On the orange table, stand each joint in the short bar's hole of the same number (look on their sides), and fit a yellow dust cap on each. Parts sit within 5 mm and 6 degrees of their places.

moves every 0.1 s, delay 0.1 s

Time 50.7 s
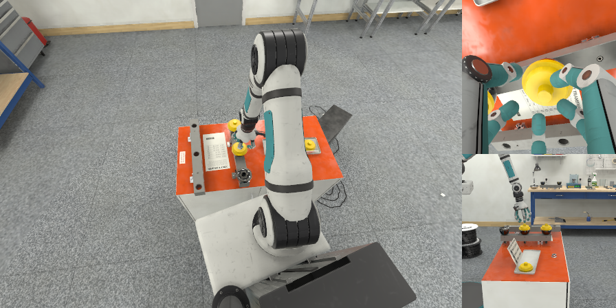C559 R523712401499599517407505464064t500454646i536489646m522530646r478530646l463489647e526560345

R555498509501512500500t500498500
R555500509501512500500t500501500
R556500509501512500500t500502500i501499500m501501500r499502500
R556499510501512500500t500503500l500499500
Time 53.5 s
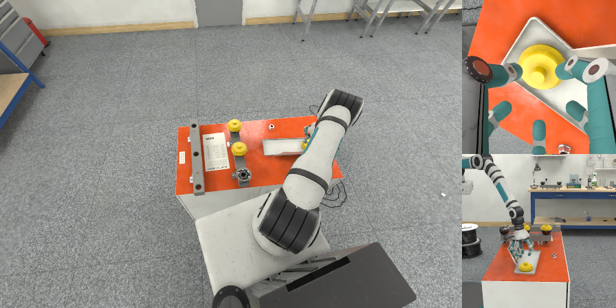C559 R623740422511598518403506525067t500458647i540487647m524533647r475535646l460487647e577606351

R504526504t500510500i490503500m494492500r506491500l510503500
R504526504t500511500i489504500m493491500r506491500l511504500
R503521503t500511500i489504500m493491500r507491500l511504500
R501515501t500511500i489504500m493490500r507491500l511504500
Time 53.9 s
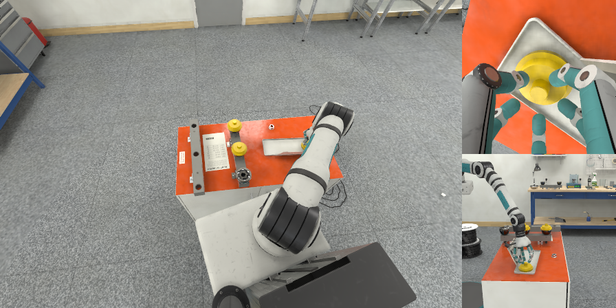C559 R624751424511598518403506525042t500472647i528491647m517523647r482524647l473491647e577620350

R500507500t500511500i489503500m493490500r507490500l511504500
R499502500t500510500i490503500m497495500r507490500l506502500
R499502500t500505500i495502500m497496500r503495500l507502499
Rt500501500i499501500m500500499l502500499
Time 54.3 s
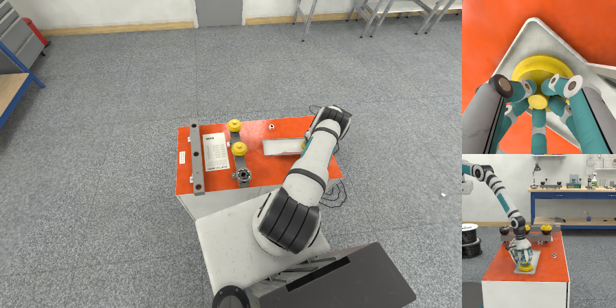C559 R625753425511598518403506525021t500482648i517494647m511515647r489516648l481494648e577623351

R499502499t500511494i487505492m491488492r509488491l516505491
R499500499t500520488i475508483m484478483r516478482l527509482
R499490499t500523485i471510478m481474478r519474477l532510477
R499476500t500523485i471510478r519474477l532510476
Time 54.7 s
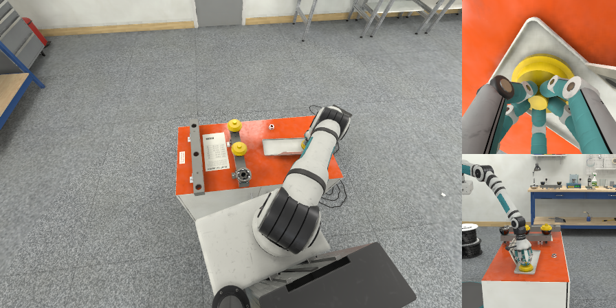C559 R624752424511598518403506525018t500484646i515495646m510514646r490514646l483495647e577621350

R500459500i471510477m481474477
R499448500t500523485i470510477r520474476
R500443499l532511476
R498443497
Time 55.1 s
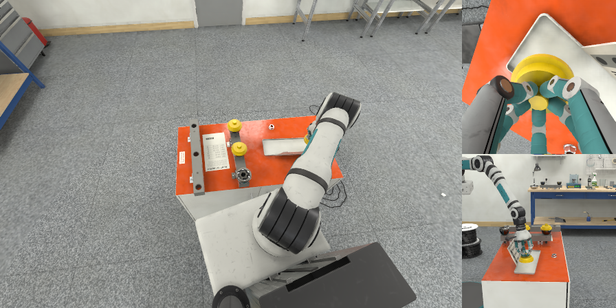C559 R624733425511598519403507525017t500484646i515495646m510513646r490514646l484495646e577602350

R491446492
R480451487499498500500
R467463480499497500500
R457476474499496501500
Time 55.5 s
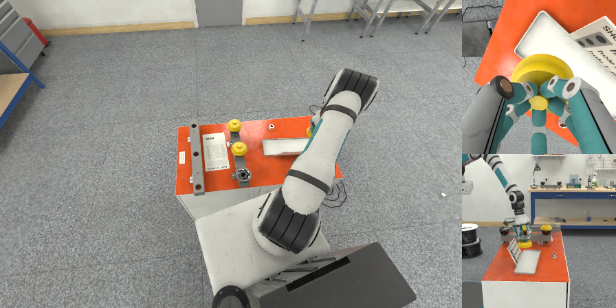C559 R616713420511598519403507523017t500484646i515495646m510513646r490514646l484495646e571580346

R453489471499495501500
R453497470499495501500
R452500469499494501500
R452499469499494500500
